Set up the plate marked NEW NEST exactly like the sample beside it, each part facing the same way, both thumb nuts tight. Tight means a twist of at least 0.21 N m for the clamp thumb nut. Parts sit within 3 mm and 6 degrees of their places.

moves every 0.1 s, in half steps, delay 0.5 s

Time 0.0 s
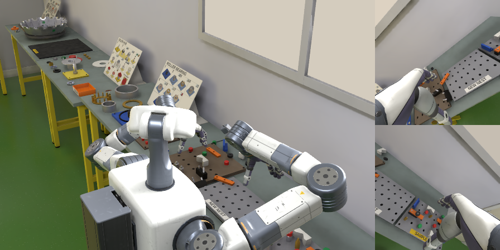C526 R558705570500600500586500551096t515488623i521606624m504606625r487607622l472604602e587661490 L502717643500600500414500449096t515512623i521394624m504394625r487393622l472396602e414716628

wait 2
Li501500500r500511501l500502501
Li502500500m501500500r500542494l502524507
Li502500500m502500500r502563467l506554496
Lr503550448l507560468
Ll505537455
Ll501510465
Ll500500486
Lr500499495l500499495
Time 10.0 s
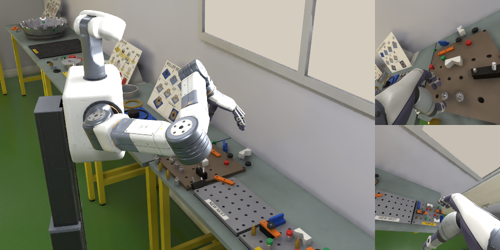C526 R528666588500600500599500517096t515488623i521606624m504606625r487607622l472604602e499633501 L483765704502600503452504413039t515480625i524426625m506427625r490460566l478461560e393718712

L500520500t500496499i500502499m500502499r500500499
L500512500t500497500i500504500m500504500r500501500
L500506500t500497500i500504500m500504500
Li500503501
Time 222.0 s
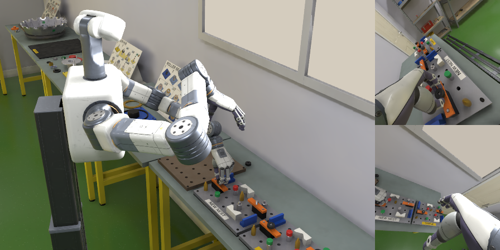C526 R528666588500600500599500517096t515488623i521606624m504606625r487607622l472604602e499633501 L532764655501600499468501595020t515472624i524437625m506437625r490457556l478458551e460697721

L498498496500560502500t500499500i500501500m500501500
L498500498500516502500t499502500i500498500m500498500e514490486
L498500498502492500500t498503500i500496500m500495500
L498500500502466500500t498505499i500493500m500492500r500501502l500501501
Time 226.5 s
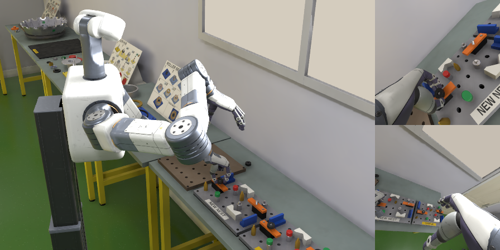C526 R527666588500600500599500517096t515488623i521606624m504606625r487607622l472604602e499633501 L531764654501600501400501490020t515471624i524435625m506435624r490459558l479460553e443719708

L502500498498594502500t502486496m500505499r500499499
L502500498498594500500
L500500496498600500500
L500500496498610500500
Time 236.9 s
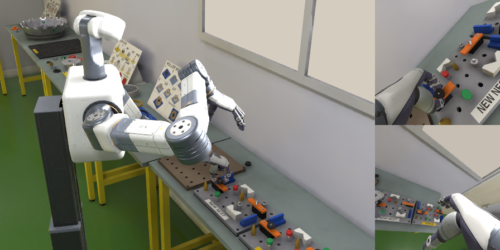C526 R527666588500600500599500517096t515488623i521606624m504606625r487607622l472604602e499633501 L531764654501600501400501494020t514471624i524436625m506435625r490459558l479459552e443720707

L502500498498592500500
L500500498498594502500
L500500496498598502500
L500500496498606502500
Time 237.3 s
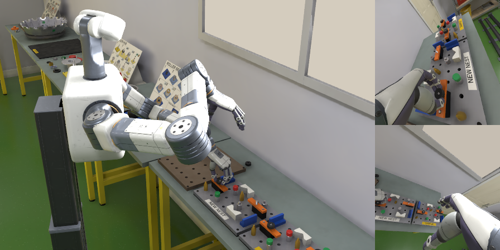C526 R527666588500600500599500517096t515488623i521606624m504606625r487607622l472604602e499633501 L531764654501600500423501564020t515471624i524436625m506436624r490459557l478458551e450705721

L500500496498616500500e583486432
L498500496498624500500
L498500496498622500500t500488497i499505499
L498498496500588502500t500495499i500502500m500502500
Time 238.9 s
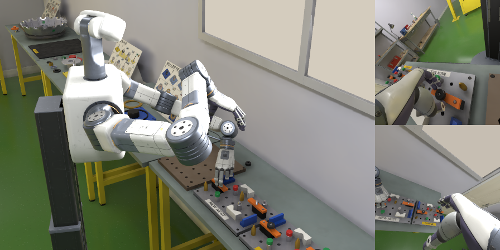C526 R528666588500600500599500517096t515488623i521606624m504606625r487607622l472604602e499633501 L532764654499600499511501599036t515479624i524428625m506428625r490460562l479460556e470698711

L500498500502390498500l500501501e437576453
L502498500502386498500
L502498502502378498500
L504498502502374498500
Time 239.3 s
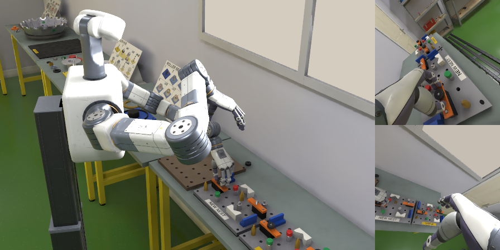C526 R528666588500600500599500517096t515488623i521606624m504606625r487607622l472604602e499633501 L531764654500600499435501576036t515479625i524428625m506428625r490460565l478460559e451705720

L502498500502374498500
L500500500502374498500e519548368
L500500500504374500500e538528375
L500498502504374500500
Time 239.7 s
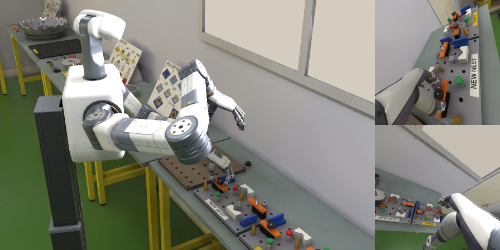C526 R527666588500600500599500517096t515488623i521606624m504606625r487607622l472604602e499633501 L531764654501600499401501514036t515479625i524428625m506428625r490460566l478461560e441720708

L502496500504374500500
L500498498502378500500t500495500i500504501m500504501e568480395
L498498498502418502500t500494500
L500498502i500505500m500505500
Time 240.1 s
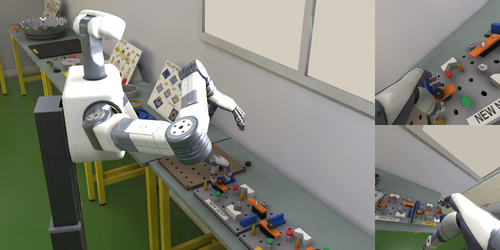C526 R528666588500600500599500517096t515488623i521606624m504606625r487607622l472604602e500633501 L531764654501600499416501445036t515479625i524428625m506428625r490460566l478461560e441729690

L498500504502494502500t500495500i500507500m500506500
Lt500495500i500507500m500506500
Lt500495500i500507500m500500499
L500500498t500495499i499503499m500502499l501500499
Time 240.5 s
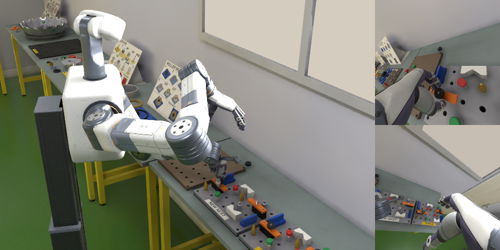C526 R528666588500600500599500517096t515488623i521606624m504606625r487607622l472604602e499633501 L532764654501600501485501401030t515475625i524430626m506431626r490460566l478461560e454728666

Lt500490497i498505498m500504498r500500497l501499498
L500500498500520500500t500492497l501500497e492504524
L500500500500564500500t500491497r500500497l501500497
L500500502500604498500i499507497m500505498r500500497l501500497
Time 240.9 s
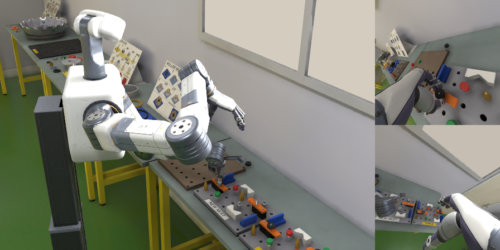C526 R527666588500600500599500517096t515488623i521606624m504606625r487607622l472604602e499633501 L531764655500600501487501401022t516473625i525436627m506435626r490460566l478461560e454727665

L500500500498624498500t501490498i499507498r500500497e447500631
L500500500498624500500t501489497r500500497l500500498
L500500500498626500500t501487496m500505498r500500497l500500498
L502500500498626500500t501486496i499508498m500506498l500500498e475450634
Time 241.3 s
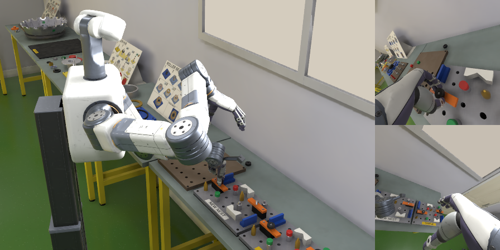C526 R528666588500600500599500517096t515488623i521606624m504606625r487607622l472604602e499633501 L532764654500600502473502404021t515471624i524435626m506435625r490460563l479461557e453728670

L502500498498628500500r500499497l500499498
L502500498498622500500
L500500498496616500500l500499499
L500500500496610500500
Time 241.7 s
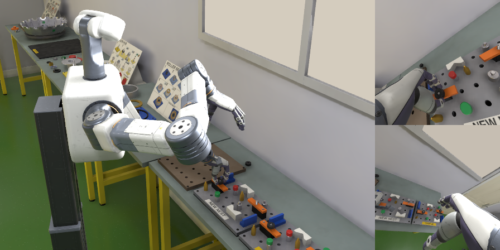C526 R527666588500600500599500517096t515488623i521606624m504606625r487607622l472604602e499633501 L531764654501600501411501454021t515471624i524436626m506435625r490460560l479461554e444726694

L500500500498602500500t503486496r499499499l500499499
L502500498498596500500e557434529
L502500498498594502500
L502500498498596502500r500498499l500499500
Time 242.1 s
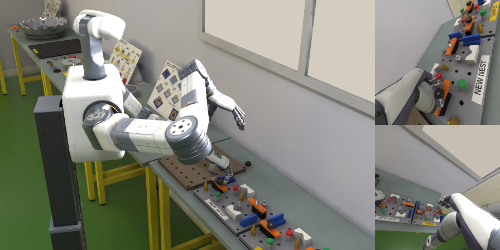C526 R527666588500600500599500517096t515488623i521606624m504606625r487607622l472604602e499633501 L531764654501600500406501533020t514471624i524436626m506435625r490459557l479460552e444713715

L500498498498598500500
L500498498498606500500
L500498496498616500500
L500500496498624502500
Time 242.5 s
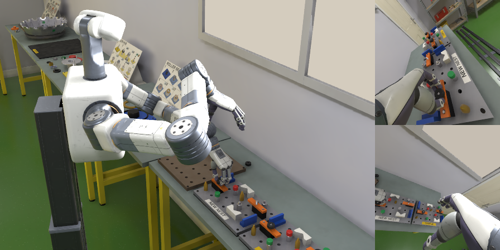C526 R527666588500600500599500517096t515488623i521606624m504606625r487607622l472604602e499633501 L532764655501600500445501583020t515472624i524436626m506436625r490458556l478459551e454701722

L498498496500622502500t500488497i499506498m500504499
L498498496500588502500t500495499i500502500m500502500e565474429
L498498498500542500500t500501500i500499500m500499500
L498498500500502500500t499502500i500497500m500497500
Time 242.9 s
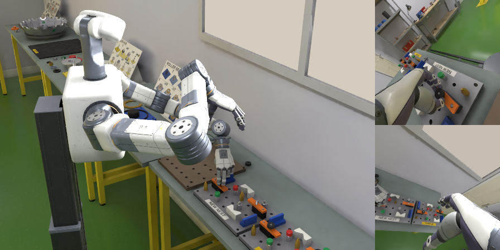C526 R528666588500600500599500517096t515488623i521606624m504606625r487607622l472604602e499633501 L532764655500600499501501600020t516472624i524436626m507436625r490457556l478458551e463699717

L498500500500484500500t499504500i500495500m500495500
L498500500502452500500t498506500i500492500m500493500r500502504l501502502
L500502500502418500500t498506500l500501503
L500502502502392500500t499502500r500502507l501502505
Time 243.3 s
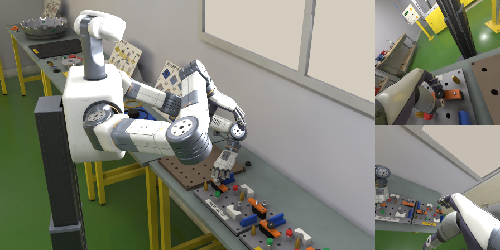C526 R528666588500600500599500517096t515488623i521606624m504606625r487607622l472604602e500633501 L532764654499600498564502577022t517473624i524435626m507436625r490457556l478458551e480695701

L500500502500386500500r500500504l500501504e416514578
L498500502498388500500i500501500r500500504
L498500500498392500500t500499500r500500502l500500502
L498500498498398498500r500500502e427526533
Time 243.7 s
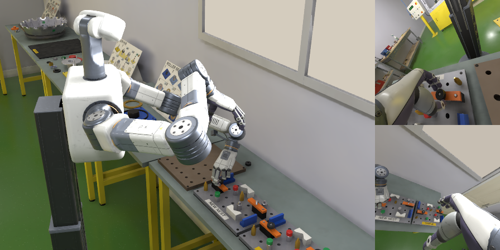C526 R528666588500600500599500517096t515488623i521606624m504606625r487607622l472604602e499633501 L532764654499600499540501592036t515479625i524428626m507429625r490459559l478459553e474697707

L500500498500404498500r500500502l501500502e432540513
L498500500500406498500
L500500500502402500500r500501501
L500500500500396498500l500501501e451570455
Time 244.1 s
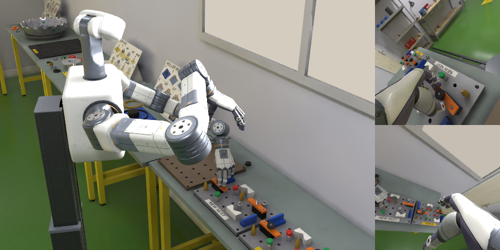C526 R527666588500600500599500517096t515488623i521606624m504606625r487607622l472604602e499633501 L532764654500600499469501595036t515479625i524428626m507428625r490459564l478460557e459699720

L502500498500390498500
L502500500502384498500
L502498500504382498500
L500500500504382500500e504562382
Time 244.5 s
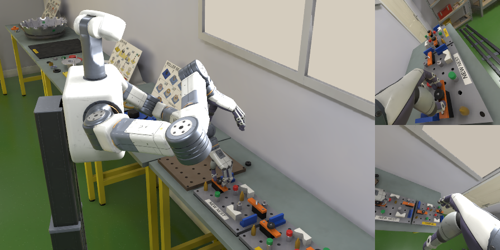C526 R528666588500600500599500517096t515488623i521606624m504606625r487607622l472604602e499633501 L531764654500600499419501559036t515479625i524428626m507428625r490459566l479460559e448707720

L500500500502380500500
L500500500502382500500
L500500500502384500500e542520373
L500500500504382502500
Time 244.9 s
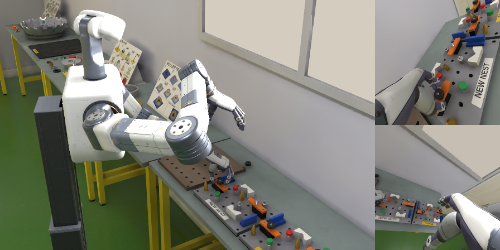C526 R527666588500600500599500517096t515488623i521606624m504606625r487607622l472604602e499633501 L532764654501600499401501490036t515479625i524428626m507428625r490460566l478461560e442722705

L500498500504390502500
L498498496502400502500e554482407
L498498498502418500500t500494500i500507500m500504501e540480415
L500498500502452500500
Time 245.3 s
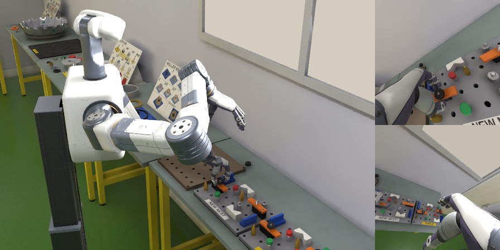C526 R528666588500600500599500517096t515488623i521606624m504606625r487607622l472604602e500633501 L532764654501600499429501430036t515479625i524428626m507428625r490460566l478461560e444728687

L498500500502484502500t500495500i500507500m500505500
Lt500495500i500502500m500506500
Lt500495500m500506500
Lt499500500i499501499m500506500
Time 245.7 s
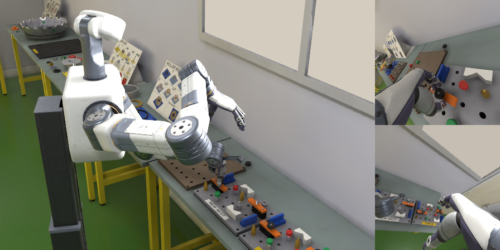C526 R528666588500600500599500517096t515488623i521606624m504606625r487607622l472604602e499633501 L532764654501600501497501400033t515478625i524430626m507429625r490460566l478461560e456727663

Lt500496498i499506498m500502498
L500502498500502500500t501490497i499508498m499504497r500500497l501499498
L500500498500526500500t501488496m499504497e493506542
L500500500500562500500t501489497r500500497l501499497
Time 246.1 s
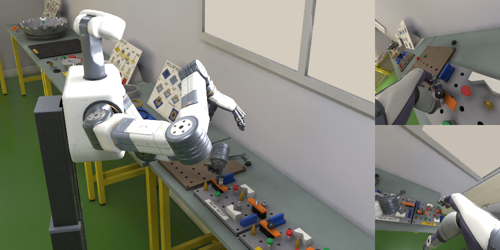C526 R528666588500600500599500517096t515488623i521606624m504606625r487607622l472604602e499633501 L531764654500600502504502400022t515472625i524434626m507435626r490460566l478461560e456726660

L500500500500590500500i499508498m500506498r500500497e464514603
L500500500498602500500t500489497r500500497l500500498
L500500500498604500500r500500497l500500498
L500500500498602500500t499487497i498509498r500500497l500500498
L502500498500602500500l500499498
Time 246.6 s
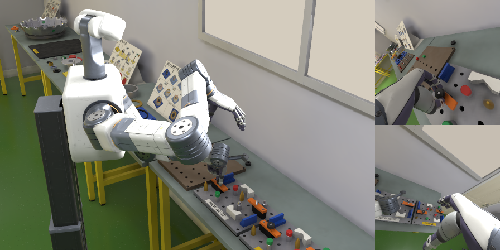C526 R528666588500600500599500517096t515488623i521606624m504606625r487607622l472604602e499633501 L532764654500600502494502400020t516471624i524435626m506435625r490460564l479460558e455727666

L502500498498600500500t498488497i499508498r500500498l500500498
L500500498498572500500t498494499i500504499m500502500r500500499l501500500
Lt499501500i500499500m500501500r500500501l500500501
L500500500500502498500t498503500i500496500m500498500
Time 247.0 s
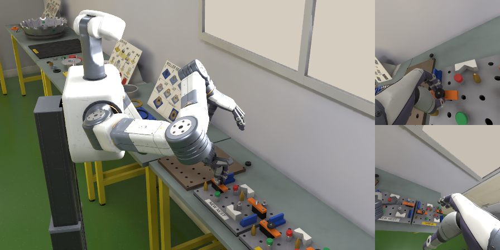C526 R527666588500600500599500517096t515488623i521606624m504606625r487607622l472604602e499633501 L531764655501600501434502425020t517471624i524436626m506437625r490460560l479460555e447728686

L500500500500486500500t498505500i500495500m500496500l500500501
L500500498500458500500t498507499i500492499m501492499r500500502l500500502
L502500500500424500500t498505500r500499503
L502500500500400500500t498502500i500497500m501496500r500500504l500500503
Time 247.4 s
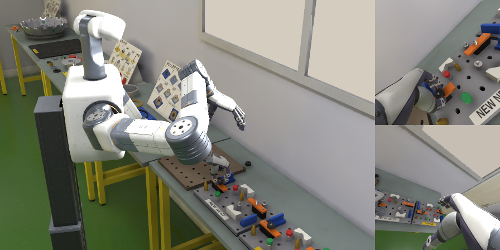C526 R528666588500600500599500517096t515488623i521606624m504606625r487607622l472604602e499633501 L532764654501600501404501471020t520471624i524436626m505436625r490460558l479460553e443724700

L500500500500392500500r500499503e538516385
L498500498502420500500t499500500r500500502
Lr500500502l500500501
hold
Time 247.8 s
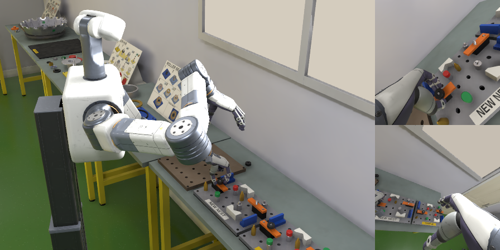C526 R527666588500600500599500517096t515488623i521606624m504606625r487607622l472604602e499633501 L531764654501600500410501456033t517477624i524429625m506430625r490460561l478460555e444727692

Ll501501502
L500500502
Lr500500501
hold
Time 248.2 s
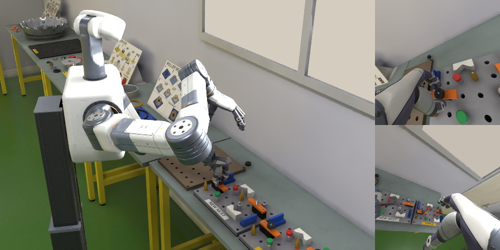C526 R528666588500600500599500517096t515488623i521606624m504606625r487607622l472604602e499633501 L531764654501600501449501414036t516479624i524428626m506427625r490460564l478460558e449729676

Lt499495500i500506500m500505500
hold
L500500502i499506500m500505500
Lt500496500i499506500m500505500
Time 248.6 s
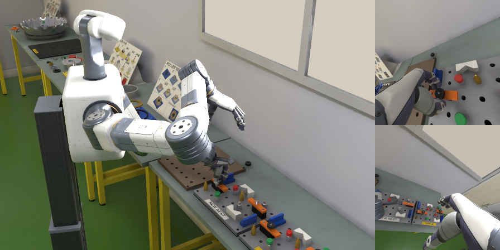C526 R527666588500600500599500517096t515488623i521606624m504606625r487607622l472604602e499633501 L531764654501600501451502413036t516479624i524428626m506427625r490460566l479461559e449729676

Lt500496500i500506500m500505500
Lt500496500i500501499m500505500
Lt501493498i499506498m500503498r500500499l500500499
Lt502480494i498512496m499509496r500500497l500500497
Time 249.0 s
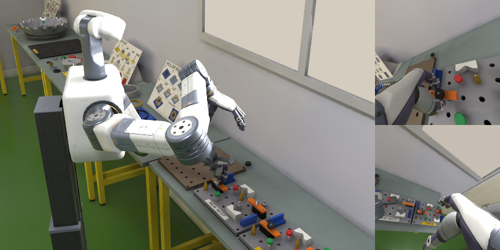C526 R528666588500600500599500517096t515488623i521606624m504606625r487607622l472604602e499633501 L532764654501600502451502413027t515474624i524433626m506432625r490460566l479461560e449729676

Lt503476492i498514496m499511495
L500500500i498514496r500500497l501500497
Lm500511496r500500497l501499498
Lt503476492l501499498
L500500500500504500500t503477492r500500497l500500498
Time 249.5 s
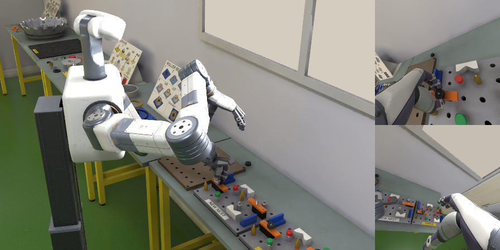C526 R528666588500600500599500517096t515488623i521606624m504606625r487607622l472604602e499633501 L532764654501600502451502413022t515472624i524436626m506435625r490460566l479461559e449729676

L500500500500518500500l500500498
L500500500500532500500r499500497l500500498
L500500500500540500500
L500500500498540500500t502475491i497515495m499511495r500499498l500499498
L502500498498540500500t501471489i497517494m499512495
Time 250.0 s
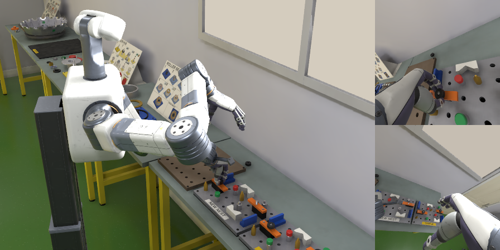C526 R528666588500600500599500517096t515488623i521606624m504606625r487607622l472604602e499633501 L532764654501600502450502413019t514471624i524437626m506436625r491460561l479460555e449729676

L502500498500542500500t500468487i497519493m500513494
L502500498500542500500t499468486r499499499l500499499e489488550
L500500498500538500500t498468486
L502500498498524500500t496469487r499499499
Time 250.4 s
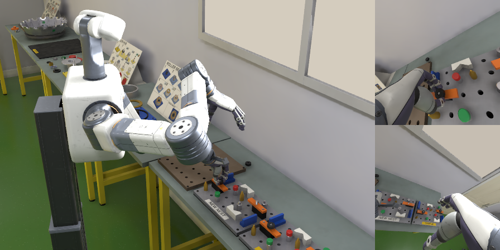C526 R527666588500600500599500517096t515488623i521606624m504606625r487607622l472604602e499633501 L531764655501600502434502425019t517471624i524437626m506437625r490460558l479460553e447729681

hold
Lt494469487r500498499
hold
Lt493469487m500511495
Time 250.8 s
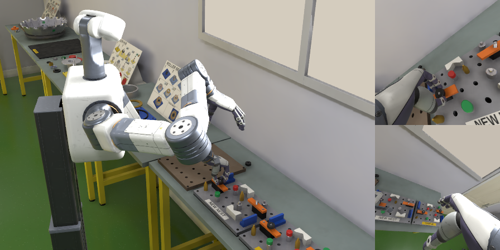C526 R527666588500600500599500517096t515488623i521606624m504606625r487607622l472604602e499633501 L531764655501600501415502447018t521470624i524436626m505439624r490459557l478458551e444727692

hold
Lt492469487
hold
L502500496500502500500t491469487
L502500498500512500500
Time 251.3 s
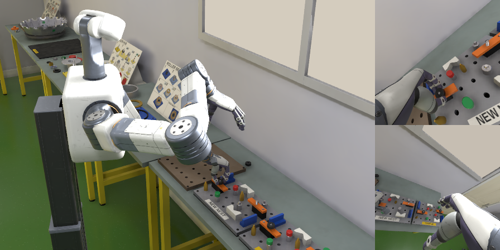C526 R527666588500600500599500517096t515488623i521606624m504606625r487607622l472604602e499633501 L531764655501600501413501450018t521470624i524436626m505439624r490457556l478458551e443727693

L502500498500526500500
L502500498500536500500
L502500498500538500500t491469486
L502500498500530500500
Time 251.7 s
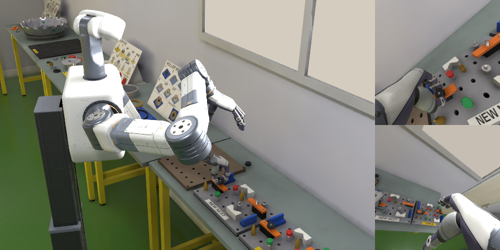C526 R527666588500600500599500517096t515488623i521606624m504606625r487607622l472604602e499633501 L531764655501600501413501450018t520470624i524436626m505439625r490457556l478458551e443727693

hold
hold
Lt490469486
hold
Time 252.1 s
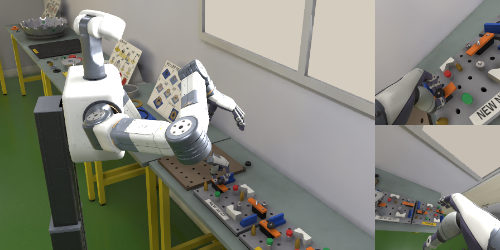C526 R527666588500600500599500517096t515488623i521606624m504606625r487607622l472604602e499633501 L531764655501600501406501467018t519470624i524436626m505438625r490457556l478458551e442725698

hold
Lt495479493i498513496m501508497
L502498498t498495499i500503499m500502499
Lt500501500i500498500m500498500
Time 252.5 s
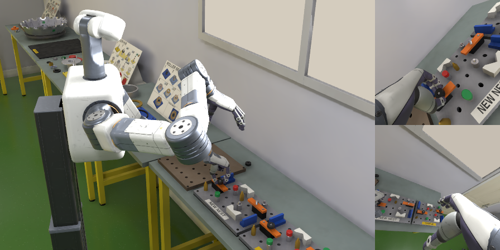C526 R527666588500600500599500517096t515488623i521606624m504606625r487607622l472604602e499633501 L532764655501600501404501473018t519470624i524436626m505438625r490457556l478458551e442724700

Lt500503500i500496500m500496500
Lt499506500i500493500m500493500r500501501l500500501
L500500500500502500500t497508500i500492500m501490500r500502504l500502504
Lt497506500i500495500m501493501l500501503
Lt497502500r500501506l501502505
Lm501500500l500500503
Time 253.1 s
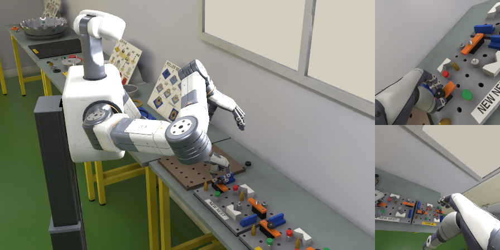C526 R528666588500600500599500517096t515488623i521606624m504606625r487607622l472604602e499633501 L532764654501600500403501474022t519472625i524435626m505436625r490457556l478458551e442724700

Lr500500504l500500503
L500498500r500500502l500500502
L500486500i500501499r500500502
L500472500
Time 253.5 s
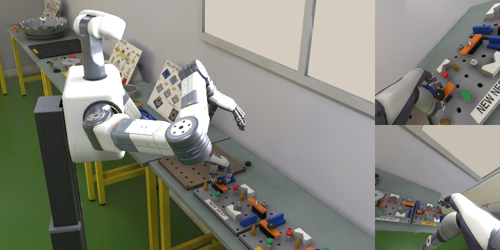C526 R528666588500600500599500517096t515488623i521606624m504606625r487607622l472604602e499633501 L532764654501600500403501475038t516480624i524427626m506427625r490459559l478460554e442724700

L500462500l501500501
L498462500r500501501
L498462500e512490510
L500466500500500500500l500501501
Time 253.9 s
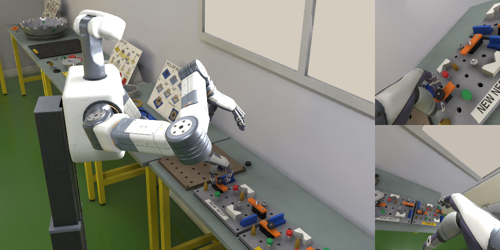C526 R528666588500600500599500517096t515488623i521606624m504606625r487607622l472604602e499633501 L532764654501600500403501475037t515479625i524427626m506427625r490459564l478460558e442724700

L500476500
hold
hold
L500500500
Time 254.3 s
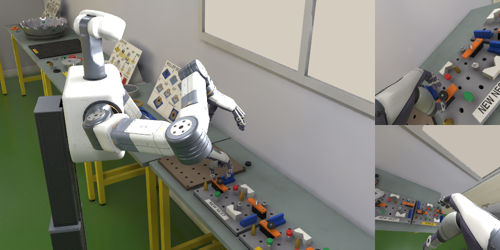C526 R528666588500600500599500517096t515488623i521606624m504606625r487607622l472604602e499633501 L531757654501600500403501475037t515479625i524428625m506427625r490460566l479460559e444723701

hold
B501496497
B505485490
B511470479
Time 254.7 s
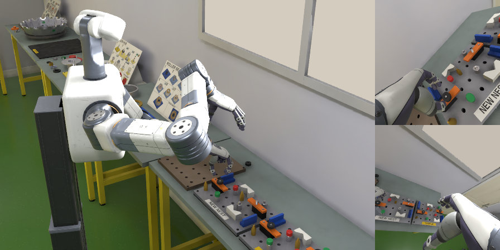C526 R528666588500600500599500517096t515488623i521606624m504606625r487607622l472604602e499633501 L531753654502600500403502475037t515479625i524428625m506427625r490460566l478461560e445722702

B517457469
B521450463
B523449462
B522454466
B517465474
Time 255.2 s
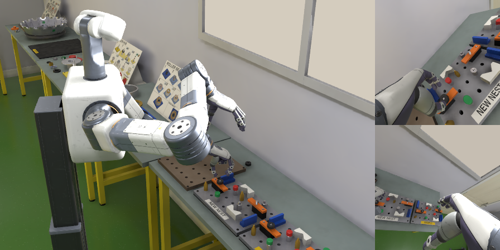C526 R529665582500600499599500514096t515488623i521606624m504606625r487607622l472604602e499633494 L535753647502600499403502477037t515479625i524428625m506427625r490460566l478461560e450722696

B510480485
hold
hold
hold
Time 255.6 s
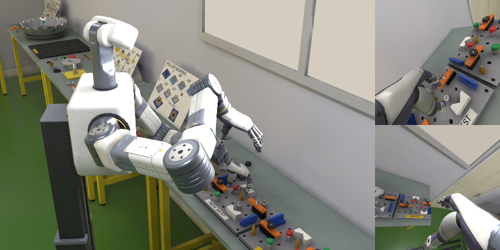C526 R539666546500600501600500503096t515488623i521606624m504606625r487607622l472604602e499633466 L552753612501600501401501488037t515479625i524428625m506427625r490460566l478461560e472722672

hold
hold
hold
hold
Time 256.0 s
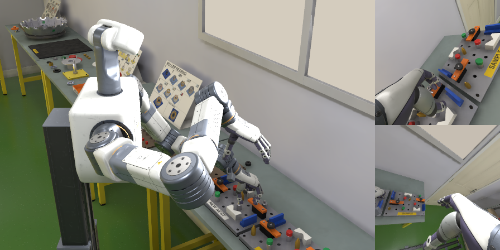C526 R540666539500600500600500501096t515488623i521606624m504606625r487607622l472604602e499633459 L555753604501600500400502491037t515479625i524428625m506427625r490460566l478461560e477722665

hold
hold
L498484504500502500500
L498470504
